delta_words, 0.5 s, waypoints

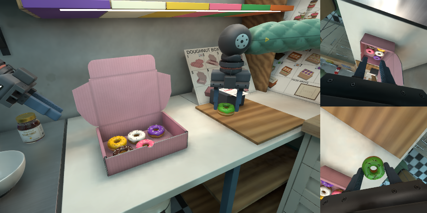R 213 240 520, 0 100 0, 94 0 -33, 56. L -267 171 375, 61 76 21, -44 10 89, 33. Base. Camera 354, -2 40 91, 100 4 0

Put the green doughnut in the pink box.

R left 100 down 2 near 25 tipaway 0 close 1 L right 0 tipaway 0 B500500500
